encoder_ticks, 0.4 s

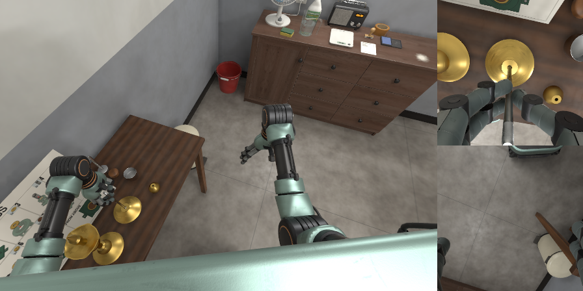R joints 13 -5 94 -5 -107 -90, 482 -207 1017, 0 0 -100, 0 100 0, 126, tips 0 -75 146, 12 74 147, -12 74 147. L joints -2 25 96 24 -93 164, 407 372 956, 0 1 -100, 95 -31 0, 0, tips 0 10 146, 12 -6 146, -12 -8 147. Torso joints 945. Base. Camera 122 -6 1693, 53 -5 -84, -10 -100 0
2193,1988,3118,1987,832,1020,126,0,-75,146,12,74,147,-12,74,147,2021,2328,3140,2325,990,3919,0,0,10,146,12,-6,146,-12,-8,147,945,0,0,2048

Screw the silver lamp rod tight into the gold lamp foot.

2193,1988,3119,1987,832,1019,126,0,-75,146,12,74,147,-12,74,147,2024,2322,3138,2320,989,3460,0,0,-2,140,12,1,143,-12,3,143,945,0,0,2048
